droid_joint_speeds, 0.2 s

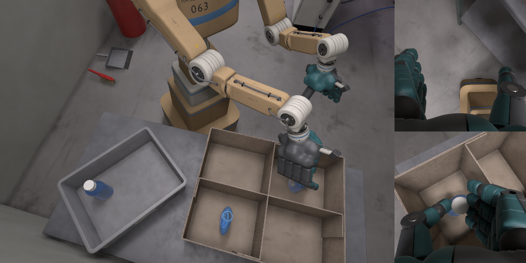R joints 64 -1 47 2 -71 96, 824 -41 176, 57 9 -82, 22 -97 5, 28, tips 0 -30 179, 43 24 183, 14 24 183, -14 24 183, -43 24 183. L joints 31 12 97 12 -111 101, 596 241 103, 26 -1 -97, 0 -100 1, 156, tips 0 97 180, 43 -93 183, 14 -93 183, -14 -93 183, -43 -93 183. Torso joints 497. Camera 826 -453 953, -39 20 -90, 50 87 -2

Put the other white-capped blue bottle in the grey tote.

[0.10, 0.04, 0.18, 0.05, -0.28, 0.01, 0.92, 0.000, 0.000, 0.000, 0.000, 0.000, 0.000, 0.000, 0.000, 0.000, 0.000, 0.000, 0.000, 0.000, 0.000, 0.000, 0.00, 0.00, 0.00, 0.00, 0.00, 0.00, 0.00, 0.000, 0.000, 0.000, 0.000, 0.000, 0.000, 0.000, 0.000, 0.000, 0.000, 0.000, 0.000, 0.000, 0.000, 0.000, 0.000]
